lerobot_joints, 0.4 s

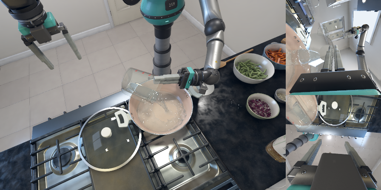R joints -1 117 7 74 115 -103 -12, 297 -514 392, -1 0 -100, 0 -100 0, 80. L joints 51 -3 -56 50 -37 63 -19, 410 -243 254, -25 -95 19, -13 23 96, 5. Torso joints 380. Camera 733 -397 720, -52 14 -84, 40 91 -9
{"right_j1.pos": -0.5, "right_j2.pos": 116.9, "right_j3.pos": 7.3, "right_j4.pos": 73.6, "right_j5.pos": 114.6, "right_j6.pos": -103.5, "right_j7.pos": -11.6, "right_grip.pos": 100, "left_j1.pos": 51.4, "left_j2.pos": -2.9, "left_j3.pos": -56.3, "left_j4.pos": 50.4, "left_j5.pos": -37.0, "left_j6.pos": 63.3, "left_j7.pos": -19.2, "left_grip.pos": 6, "t1.pos": 380.4}

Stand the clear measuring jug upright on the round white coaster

{"right_j1.pos": -0.5, "right_j2.pos": 116.9, "right_j3.pos": 7.3, "right_j4.pos": 73.7, "right_j5.pos": 114.6, "right_j6.pos": -103.5, "right_j7.pos": -11.6, "right_grip.pos": 100, "left_j1.pos": 50.5, "left_j2.pos": -5.4, "left_j3.pos": -53.2, "left_j4.pos": 43.4, "left_j5.pos": -32.8, "left_j6.pos": 68.5, "left_j7.pos": -20.4, "left_grip.pos": 0, "t1.pos": 380.4}
